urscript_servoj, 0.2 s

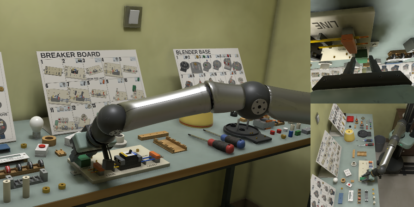R joints -17 76 -5 30 -42 60 -97, 850 79 33, 46 -54 -71, 76 65 0, 41. Torso joints 446. Camera 601 1122 500, 5 -96 -27, -99 -7 9
servoj([-0.2943, 1.3252, -0.0807, 0.5211, -0.7342, 1.0557, -1.6999])
rq_move(160)
set_torso([0.446])

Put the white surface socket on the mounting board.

servoj([-0.2974, 1.2928, -0.0813, 0.5518, -0.7337, 1.0567, -1.7003])
